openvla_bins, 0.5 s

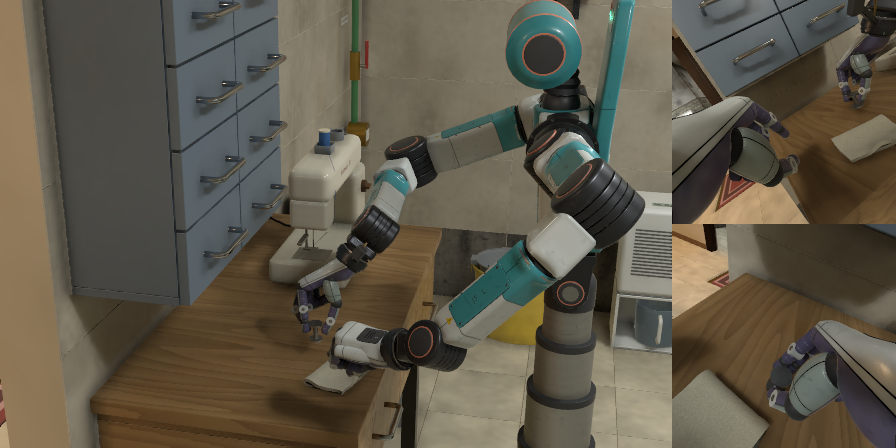R -41 196 1853, -6 100 0, -96 -5 26, 21, tips 14 27 122, 24 62 123, 6 64 123, -8 28 64, -17 31 56. L 17 237 1615, -30 65 70, 78 59 -20, 2, tips 17 -38 122, 21 -80 123, 5 -29 85, -8 -26 73, -17 -29 64. Camera 905, 0 -94 -35

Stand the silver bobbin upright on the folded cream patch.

167 149 84 129 119 122 18 128 128 128 128 128 128 128 128 128 128 128 128 128 128 128 124 127 116 128 128 128 6 128 128 128 128 128 128 128 128 128 128 128 128 128 128 128
